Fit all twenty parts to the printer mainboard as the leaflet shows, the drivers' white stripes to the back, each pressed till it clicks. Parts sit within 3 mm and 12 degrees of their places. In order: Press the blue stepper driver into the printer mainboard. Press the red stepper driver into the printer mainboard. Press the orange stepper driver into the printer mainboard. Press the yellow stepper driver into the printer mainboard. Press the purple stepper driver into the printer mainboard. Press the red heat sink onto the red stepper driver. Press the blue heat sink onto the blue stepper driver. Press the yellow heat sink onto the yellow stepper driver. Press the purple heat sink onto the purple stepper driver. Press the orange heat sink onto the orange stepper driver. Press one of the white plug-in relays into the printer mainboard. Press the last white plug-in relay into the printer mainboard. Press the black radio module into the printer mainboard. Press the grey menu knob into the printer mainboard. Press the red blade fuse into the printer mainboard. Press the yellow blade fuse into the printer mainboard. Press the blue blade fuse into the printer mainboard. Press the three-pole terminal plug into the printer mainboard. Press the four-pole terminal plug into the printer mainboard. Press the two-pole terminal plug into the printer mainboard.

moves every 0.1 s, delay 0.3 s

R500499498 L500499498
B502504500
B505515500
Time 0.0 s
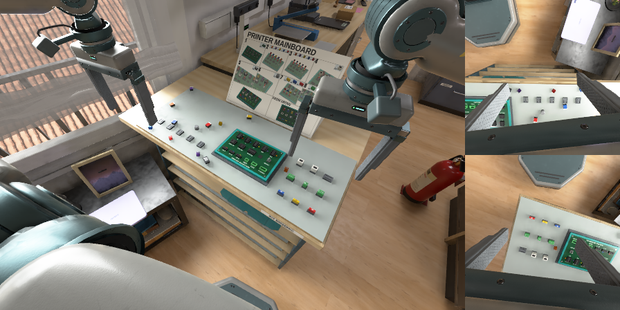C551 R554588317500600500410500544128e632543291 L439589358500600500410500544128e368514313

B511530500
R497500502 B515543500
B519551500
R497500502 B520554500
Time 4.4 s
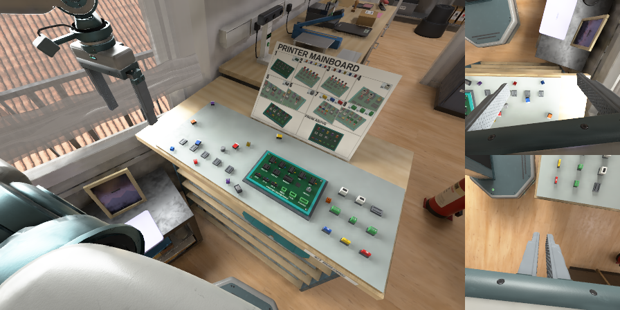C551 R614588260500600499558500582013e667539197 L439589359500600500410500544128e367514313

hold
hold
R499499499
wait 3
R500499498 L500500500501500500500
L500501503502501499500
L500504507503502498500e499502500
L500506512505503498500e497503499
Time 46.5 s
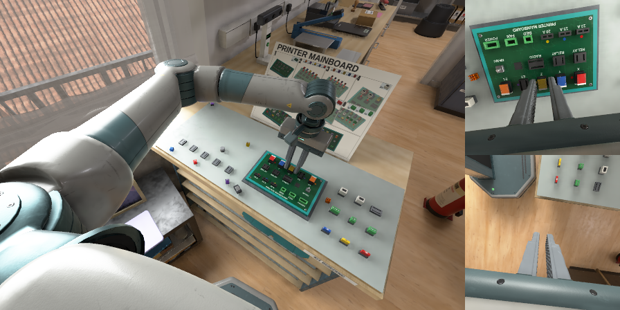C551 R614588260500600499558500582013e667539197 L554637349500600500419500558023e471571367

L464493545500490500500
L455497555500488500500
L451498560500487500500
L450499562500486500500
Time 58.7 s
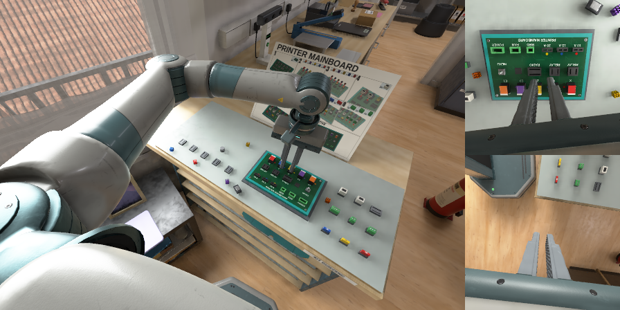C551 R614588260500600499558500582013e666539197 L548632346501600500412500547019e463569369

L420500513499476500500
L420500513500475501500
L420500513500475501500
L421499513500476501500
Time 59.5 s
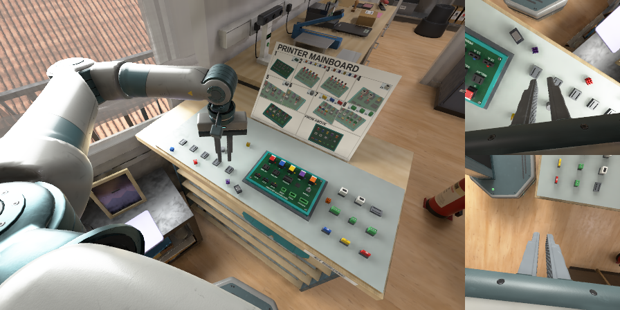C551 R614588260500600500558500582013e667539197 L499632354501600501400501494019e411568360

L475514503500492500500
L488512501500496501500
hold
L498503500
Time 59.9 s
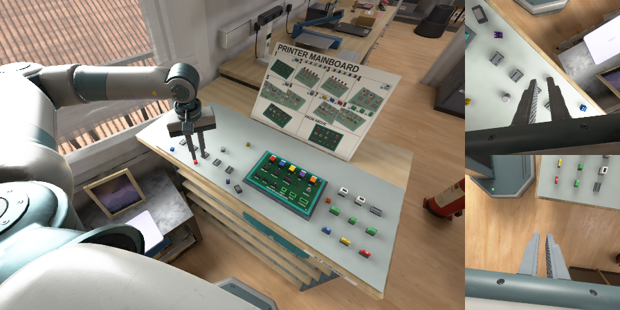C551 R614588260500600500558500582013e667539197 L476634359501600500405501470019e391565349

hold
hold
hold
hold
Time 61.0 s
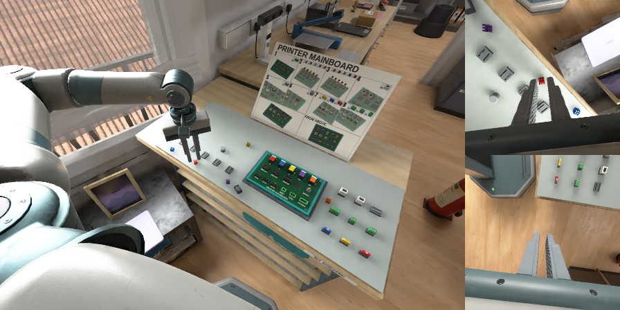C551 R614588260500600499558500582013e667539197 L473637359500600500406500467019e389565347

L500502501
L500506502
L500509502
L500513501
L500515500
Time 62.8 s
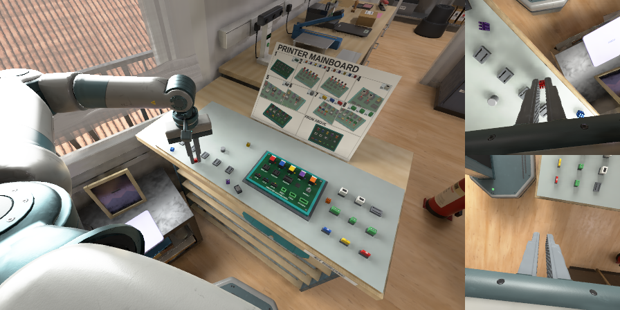C551 R614588260500600499558500582013e667539197 L474640360500600500405500468011e390567348

L573488498500530500500e572501537
L577495498500532500500
L578498498500533499500
L578498497500532499500
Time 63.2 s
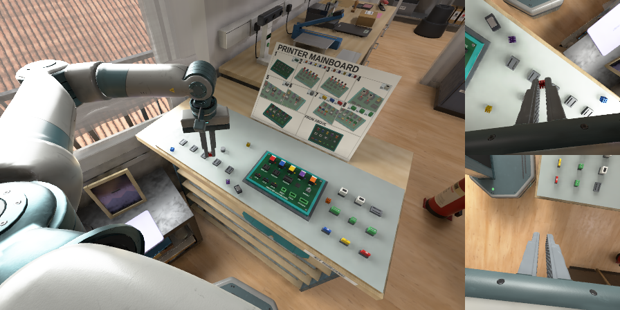C551 R614588260500600499558500582013e667539197 L489632360500600500400500490011e402567356

L577499497501532499500
L575499498501531499500
L569500498501529499500
L554502498501523499500
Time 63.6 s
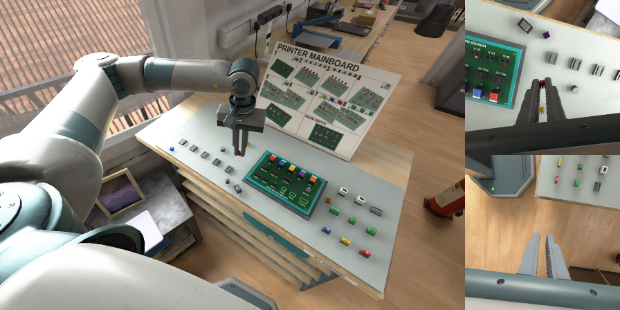C551 R614588260500600499558500582013e667539197 L514631359499600499403500526011e427567366

L537504498501516499500
L520504499
L508504500500504499500
L502503500
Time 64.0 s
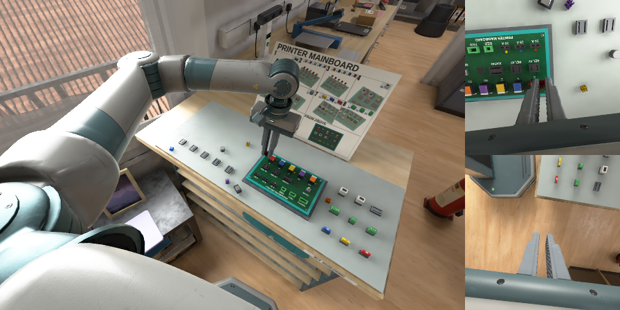C551 R614588260500600499558500582013e667539197 L534631359499600500415499552011e450568369

hold
hold
hold
hold
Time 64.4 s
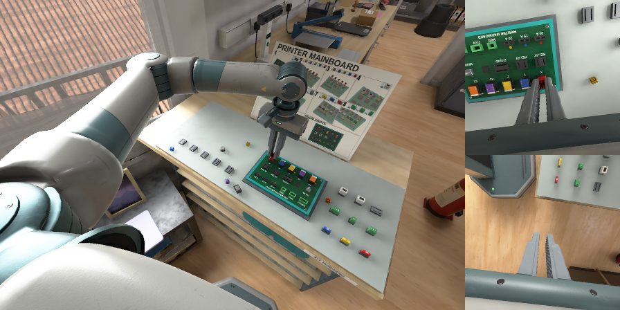C551 R614588260500600499558500582013e667539197 L539632359500600500419500558011e455568369

hold
L498499499
L497499500
hold
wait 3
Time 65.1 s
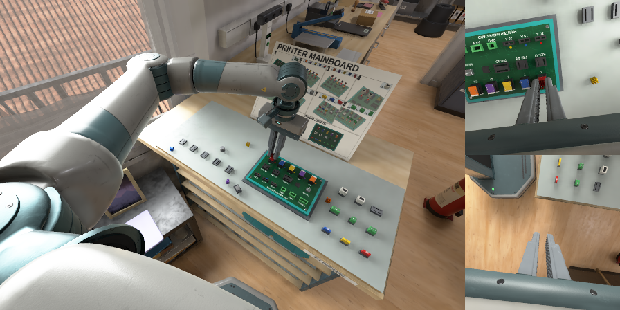C551 R614588260500600499558500582013e667539197 L539633359500600500419500559011e455569369

L499501499
L499503499500501500500
L499505498
L499505499
L499506499
L499506499
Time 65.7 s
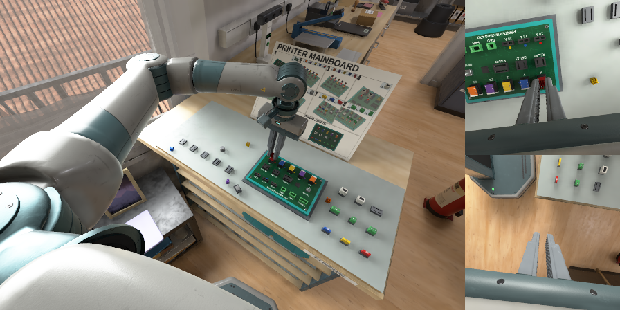C551 R614588260500600499558500582013e667539197 L539633359500600500419500559011e455569369

L499505499
hold
L499503499
L499500499
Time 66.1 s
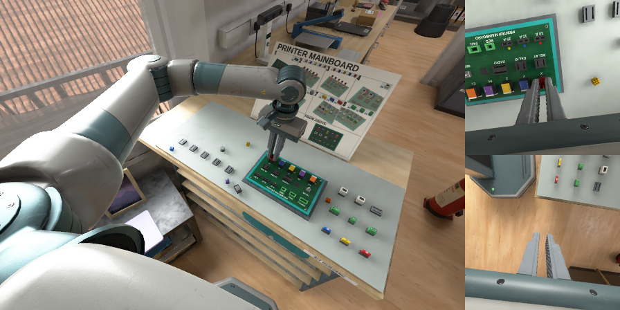C551 R614588260500600500558500582013e667539197 L539635359500600500419500559011e455570369

hold
hold
hold
L499500499500500499514
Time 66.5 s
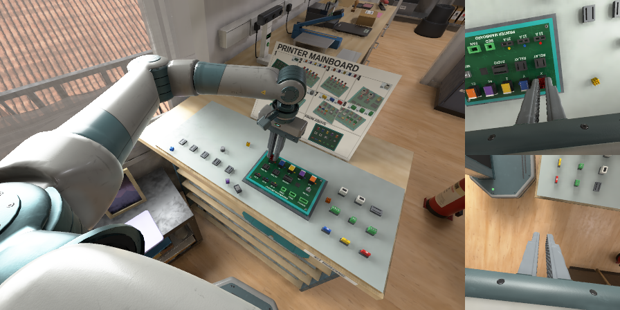C551 R614588260500600499558500582013e667539197 L539635359500600500419500559011e455570369

L499500499500500500508
L498498500
L499495500500500500500
L498490500
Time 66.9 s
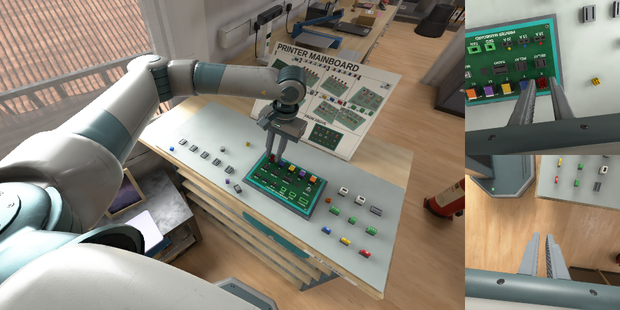C551 R614588260500600499558500582013e667539197 L539635359500600500419500559026e455570369

L497484500
L493479500500499500500
L480482503500497500500
L464488506500495500500
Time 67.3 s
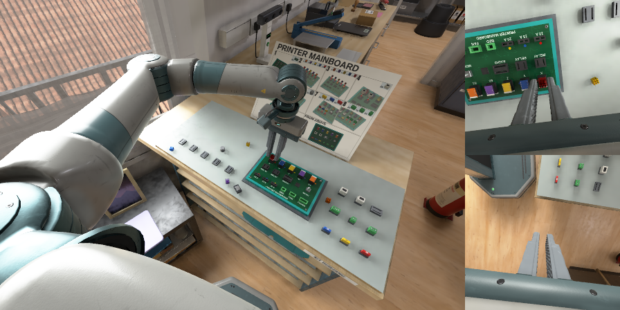C551 R614588260500600499558500582013e667539197 L539633359500600500419500559019e455569369

L444494509500492500500
L430497511500490500500
L422499512500488500500
L419499513500488500500e419495482
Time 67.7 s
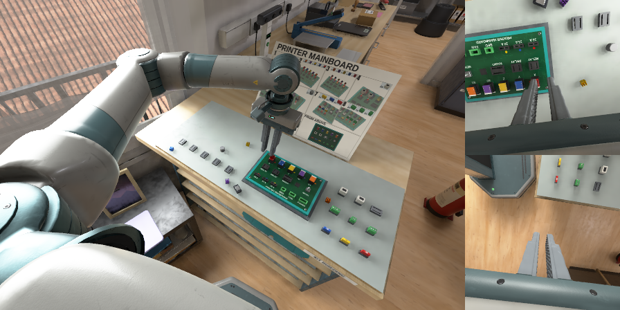C551 R614588260500600500558500582013e666539197 L532628360500600500418500557019e450566369

L419499513500487500500e419492477
L418499513500488500500
L418500512499488501500
L418500513499488501500
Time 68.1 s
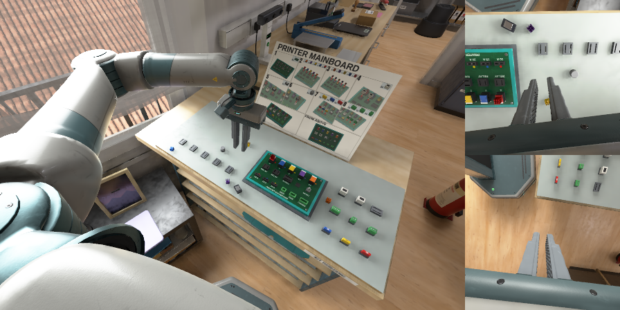C551 R614588260500600500558500582013e667539197 L508628364501600501411500546019e427565366

L418500513500487501500
L418500513500487500500
L421505512500488500500
L426510511500489500500
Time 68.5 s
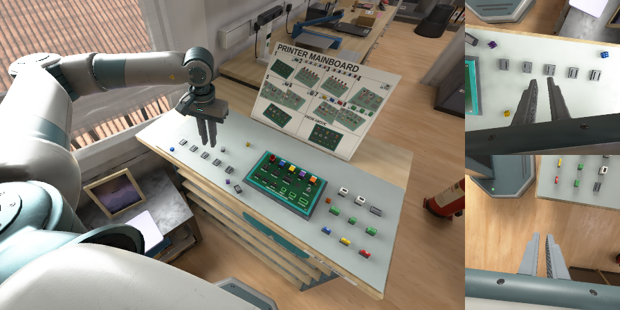C551 R614588260500600500558500582013e667539197 L483628368500600500406500533019e401563356

L440517509500491501500
L457521506500493501500
L476519503
L488514501
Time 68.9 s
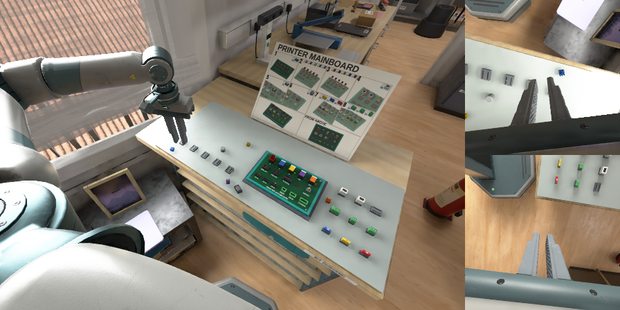C551 R614588260500600500558500582013e667539197 L458630373501600500402501520019e381560341

L496507500
hold
hold
hold
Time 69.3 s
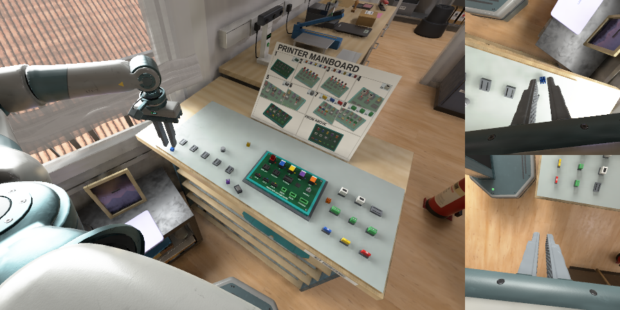C551 R614588260500600499558500582013e667539197 L450636374500600500401500516019e375560335

hold
hold
L502499499
hold
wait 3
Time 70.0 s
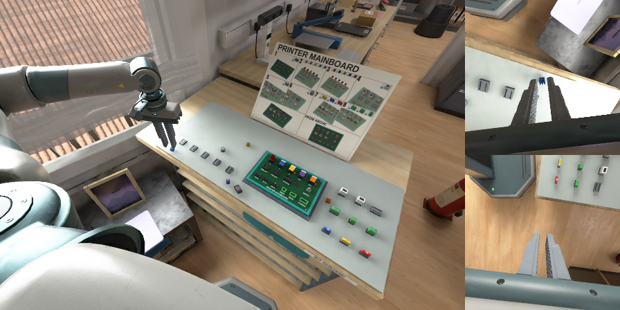C551 R614588260500600499558500582013e667539197 L450637374500600500401500516019e375560335

L500505500500501500500
L500510501
L499516501500502500500
L500517501
L500513499
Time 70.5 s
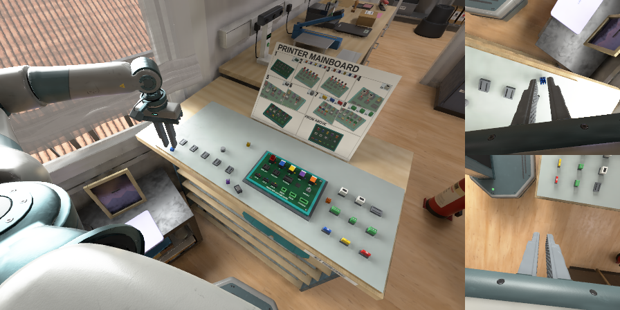C551 R614588260500600499558500582013e667539197 L450638374500600500401500516019e375560335

L500507499500500500481
hold
hold
hold
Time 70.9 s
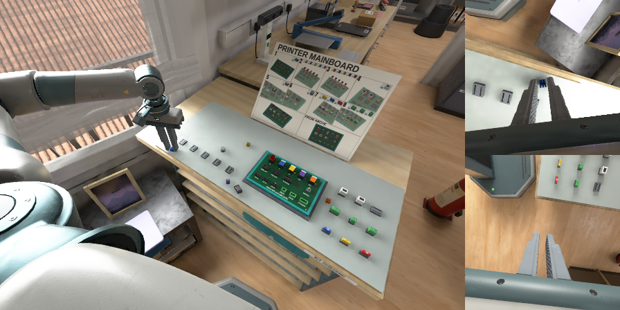C551 R614588260500600499558500582013e667539197 L450643374500600500402500517017e376562336

hold
L500495499
L501489499
L507479497501501500500e503493504
L518470495501503500500
L537464491500505500500
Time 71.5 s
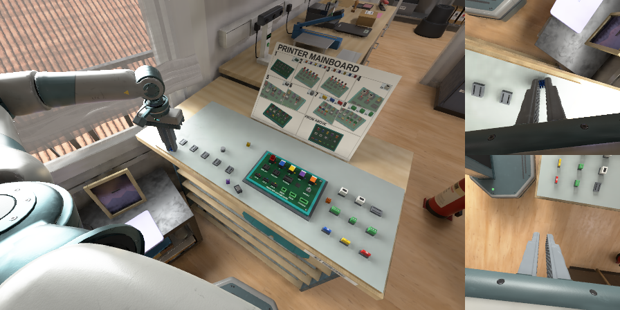C551 R614588260500600499558500582013e667539197 L450643375500600500401500517011e376562336

L555464487500507500500
L569471484499509500500
L576481482500510500500e559505546
L580489482500511500500e566507546
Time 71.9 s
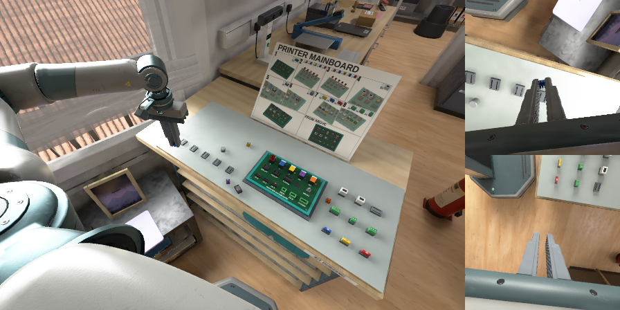C551 R614588260500600499558500582013e668539197 L457634373500600501402500520011e378560338

L581494481500511500500e573507544
L581497481500511500500e577508540
L581499481500511499500e577509534
L580499481500511499500e580507529
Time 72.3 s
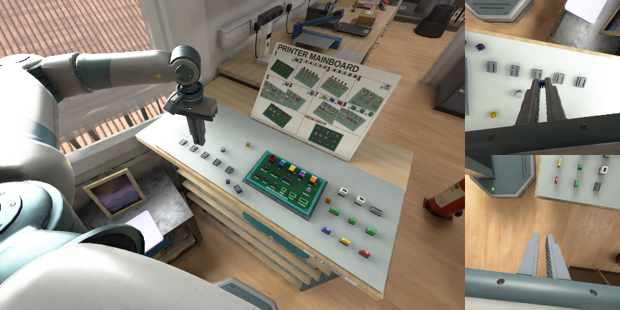C551 R614588260500600499558500582013e667539197 L481628368500600500405500531011e394562352

L580499481500511499500e582505524
L580499481500511499500
L580499481500511499500
L578501481500511499500
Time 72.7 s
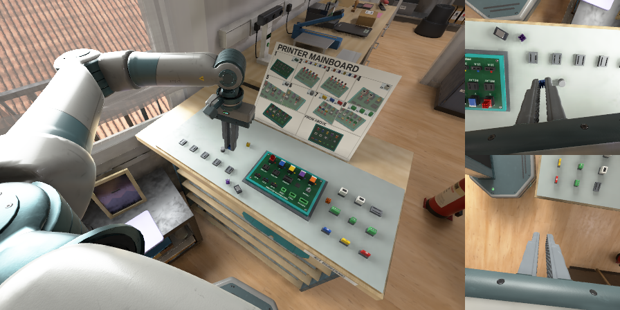C551 R614588260500600499558500582013e667539197 L507627362499600500409499542011e419564364

L573503482500510499500
L559509486501508499500
L542514490501506499500
L523515494
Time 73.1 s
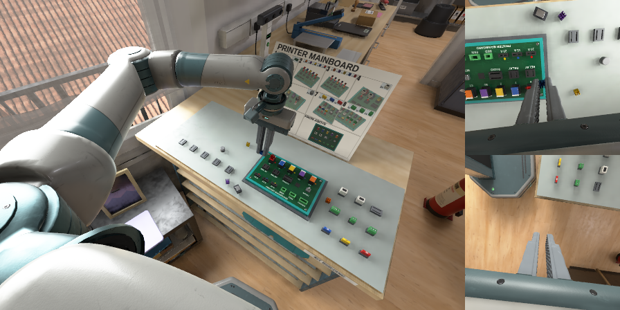C551 R614588260500600499558500582013e667539197 L532627357499600500415500553011e446565369

L510512497
hold
hold
hold
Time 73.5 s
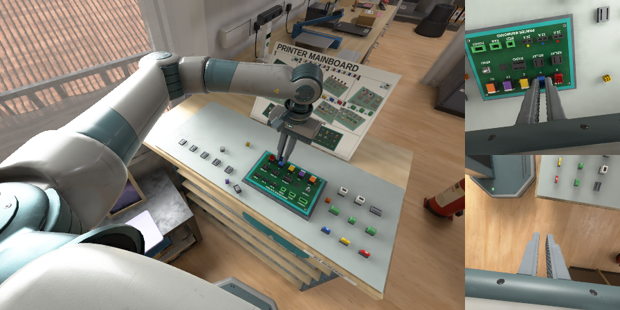C551 R614588260500600499558500582013e666539197 L546631354500600500419499558011e462568369

hold
hold
hold
hold
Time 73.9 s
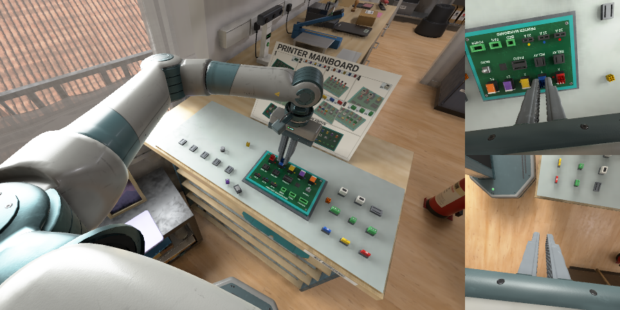C551 R614588260500600499558500582013e667539197 L547633354500600500419500559011e463569369

L497500500
hold
hold
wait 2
L499501499
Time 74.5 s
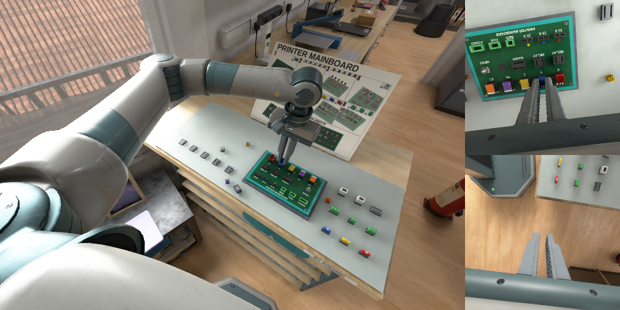C551 R614588260500600499558500582013e667539197 L546633354500600500419500559011e463569369

L499502499500499500500
L499504499
L499504499
L499506499
L499506499
hold
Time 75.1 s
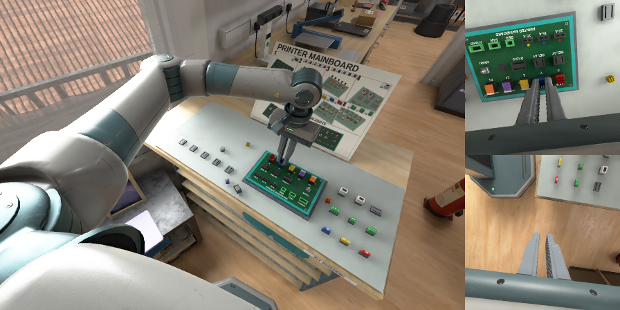C551 R614588260500600499558500582013e667539197 L546634354500600500419500558011e463569369

hold
L499502499
L498500499
hold
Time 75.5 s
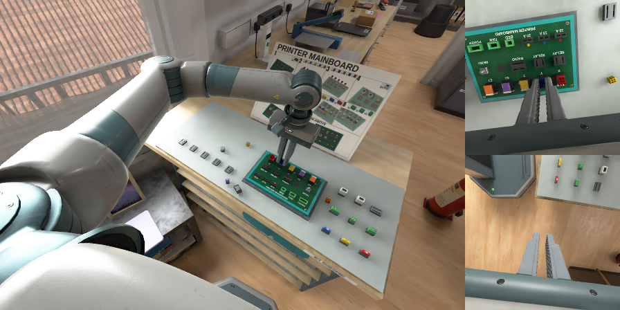C551 R614588260500600500558500582013e667539197 L546635354500600501418500558011e463570369

hold
hold
L499500499500500500514
L499500499500500500508
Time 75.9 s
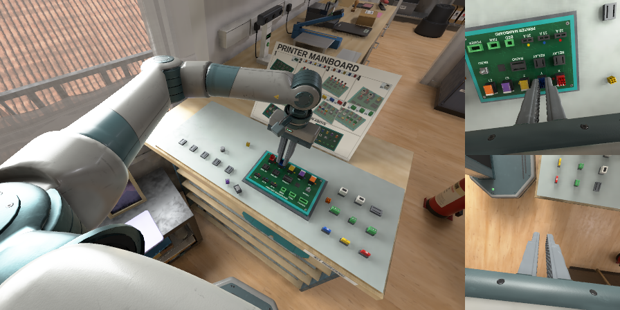C551 R614588260500600499558500582013e667539197 L546634354500600500419500558011e463570369

hold
hold
L499498500
L499495500
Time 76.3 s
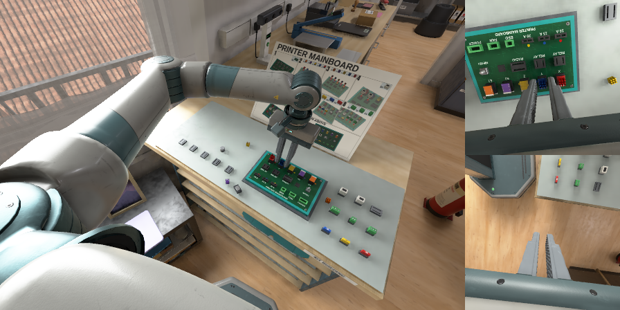C551 R614588260500600499558500582013e667539197 L546635353500600500419500558019e463570369

L498491500
L497486501
L494483503500499500500
L485485513500496500500
L475491524500492500500
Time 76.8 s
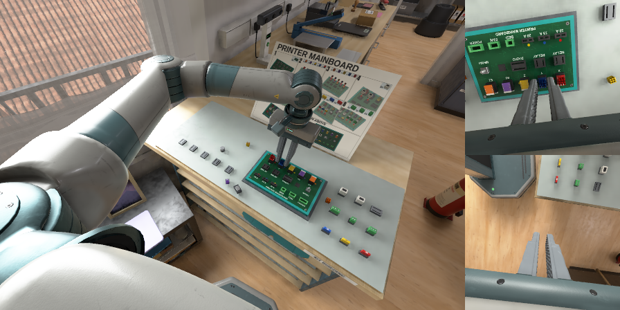C551 R614588260500600499558500582013e667539197 L546634353500600500418500558019e463569369

L461496538500487500500
L451499547500484500500
L446503551500483500500
L447507550500483500500
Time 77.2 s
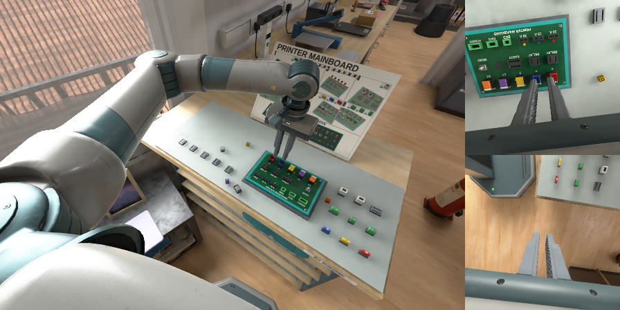C551 R614588260500600500558500582013e666539197 L543629357500600501417500555019e459567369

L457514541500486500500
L469519529500490500500
L482518516
L491514507
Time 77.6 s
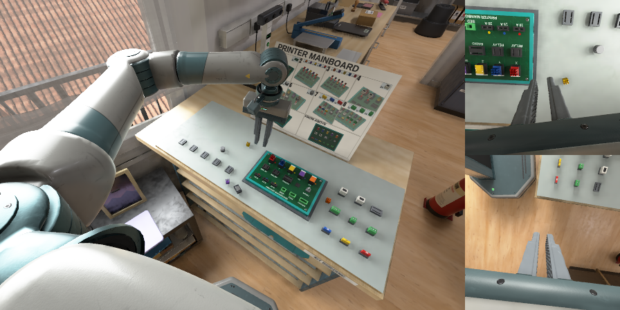C551 R614588260500600499558500582013e667539197 L530630370500600500409500541019e443566369

L496507502501499500500
hold
hold
hold
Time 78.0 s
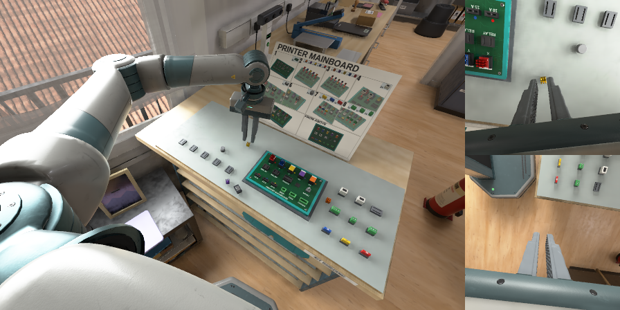C551 R614588260500600499558500582013e667539197 L520636380500600500405500531019e436569367

L500505500
L501510501500501500500
L501515501
L500516501
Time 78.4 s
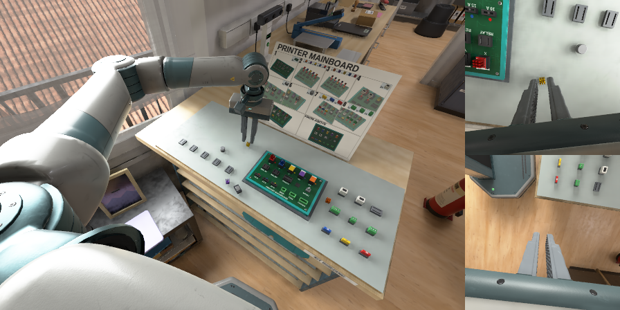C551 R614588260500600499558500582013e667539197 L520637380500600500405500531019e435569367

L499513500
L499507499500500500481
hold
hold
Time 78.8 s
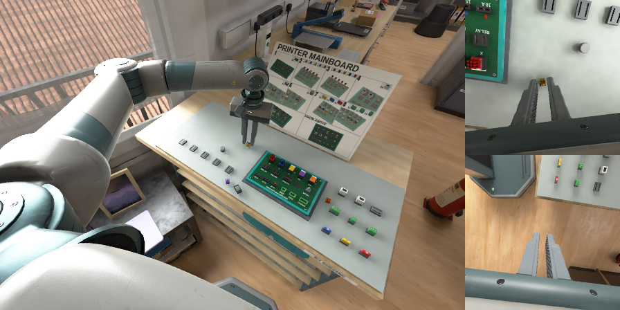C551 R614588260500600499558500582013e667539197 L520641380500600500405500531019e436571367

hold
L499499500
L499495500
L500489499500501500500
